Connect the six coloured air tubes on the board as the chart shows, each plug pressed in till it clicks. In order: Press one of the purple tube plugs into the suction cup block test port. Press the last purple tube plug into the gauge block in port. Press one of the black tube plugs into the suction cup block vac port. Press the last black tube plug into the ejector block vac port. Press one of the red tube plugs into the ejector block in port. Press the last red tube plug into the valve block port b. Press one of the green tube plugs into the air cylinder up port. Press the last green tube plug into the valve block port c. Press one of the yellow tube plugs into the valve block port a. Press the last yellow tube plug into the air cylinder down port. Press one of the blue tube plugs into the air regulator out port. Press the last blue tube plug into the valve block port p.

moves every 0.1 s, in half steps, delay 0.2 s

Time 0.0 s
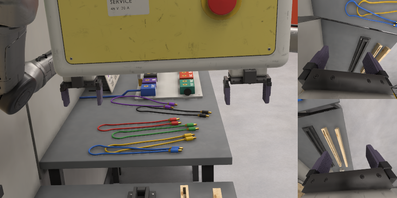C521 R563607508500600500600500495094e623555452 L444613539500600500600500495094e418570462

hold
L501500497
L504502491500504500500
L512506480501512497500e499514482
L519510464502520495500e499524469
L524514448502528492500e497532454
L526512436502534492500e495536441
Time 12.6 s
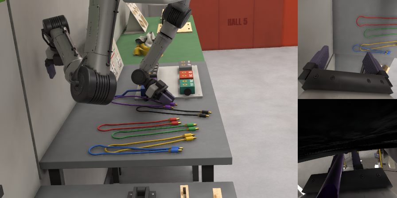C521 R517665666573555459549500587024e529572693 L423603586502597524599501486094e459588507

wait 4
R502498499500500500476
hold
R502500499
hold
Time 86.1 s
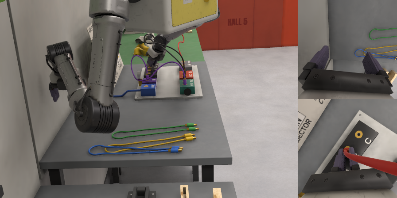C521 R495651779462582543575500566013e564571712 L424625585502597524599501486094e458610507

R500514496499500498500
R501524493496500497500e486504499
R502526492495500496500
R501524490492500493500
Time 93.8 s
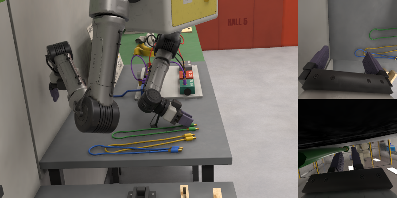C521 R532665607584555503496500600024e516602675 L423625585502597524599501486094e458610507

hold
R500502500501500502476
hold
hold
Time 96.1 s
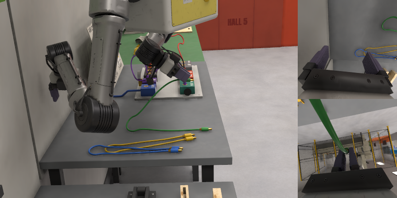C521 R531619616576564502501497600013e513585695 L423625585502597524599501486094e459610507

R471508630507508530500
R479506632508508527500
R486500633508508527500
R498494633508508527500
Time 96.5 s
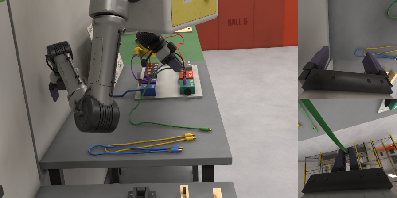C521 R524618645559581501510491599013e535561718 L423625585502597524599501486094e459610507

R507486630507508526500
R517476627509508525500
R525466625510508526500
R534458621509508529500
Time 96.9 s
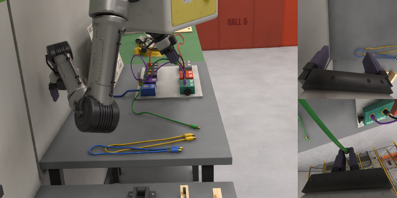C521 R524617669545589502517489598013e556548723 L423625585502597524599501486094e459610507

R540452615509510534500
R542446611511510537500
R541444608512512539500
R535448611513512541500e619462410
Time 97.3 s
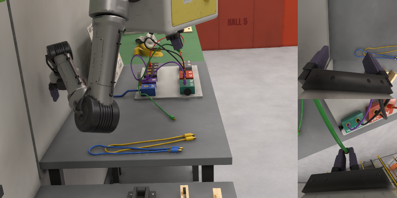C521 R531607697522597506527488596013e597529712 L423625586502597524599501486094e459610507

R528458614513514541500e589480422
R519472622512512539500e561492444
R511484633511512537500e530498468
R507492638511512537500
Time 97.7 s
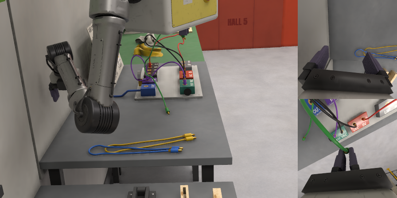C521 R538597720495599514539489592013e616523696 L424625585502597524599501486094e458610507

R507498638510512535500
R506500636510510535500
R505506634510510535500
R505516630510510531500
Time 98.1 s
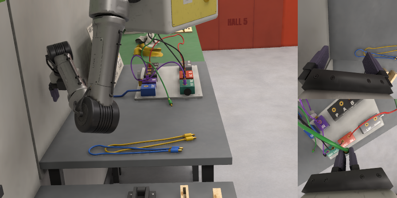C521 R540596744474594521547493588013e617524695 L424625585502597524599501486094e458610507

R507532621507510526500
R503558598505506518500
R501582572503504510500
R499598539502502504500
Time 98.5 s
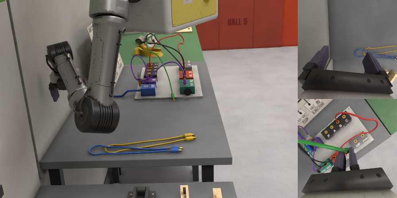C521 R541599771456585529554499584013e611525702 L424625585502597524599501486094e458610507

R500606516
R499602503
R497584499
R497568499e457528521
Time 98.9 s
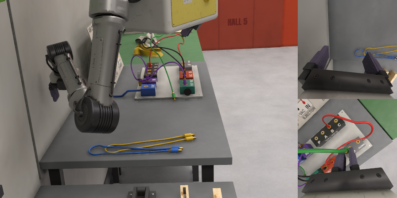C521 R542616782452582532555500583013e598529711 L423625586502597524599501486094e458610507

R499562498
R497560499
R499564498
R499564498
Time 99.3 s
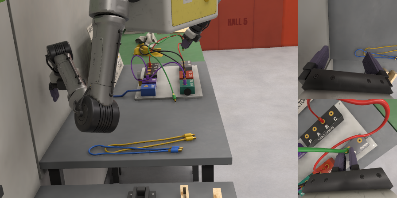C521 R542632782453582531555500583013e589535716 L423625585502597524599501486094e459610507

R504556498
R502538499
R500520500
hold
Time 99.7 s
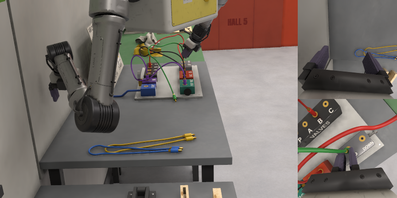C521 R542644781453582531555500584013e585547715 L423625585502597524599501486094e459610507

hold
hold
hold
R498504501501500502500
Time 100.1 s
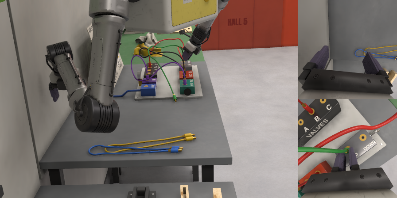C521 R542647781453582531555500583013e584549715 L423625585502597524599501486094e459610507

R498510501
R499516498501500502500
R499516498
R499516498
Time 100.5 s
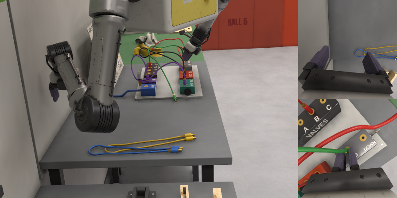C521 R542648781452582532555500584013e584552714 L423625585502597524599501486094e459610507

R500512500
hold
R500504500
R499504498
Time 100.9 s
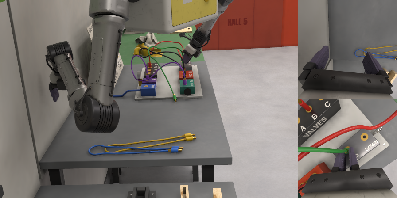C521 R542651781452581532555500583013e584554714 L423625585502597524599501486094e459610507

hold
hold
R497514495497500499500
R495522491496498497500e493520495
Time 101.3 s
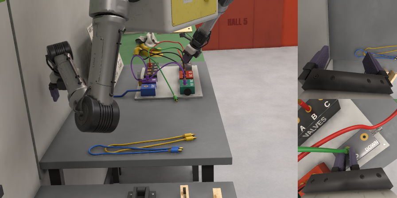C521 R542651781452581532555500583013e584554714 L423625586502597524599501486094e459610507

R494522489495498496500e492518498
R494520489493498495500e488512500
R492520489492498493500e482508505
R492520489492498493500e482508505
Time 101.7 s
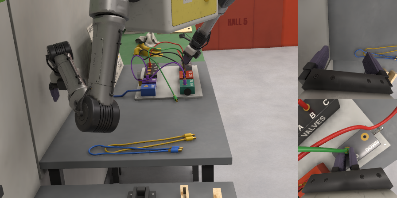C521 R541652782453583531555500584013e583556713 L424625586502597524599501486094e459610507

R493522488498500501500e496520493
R497522486503500510500e512534480
R497524486
R496520489497498499500
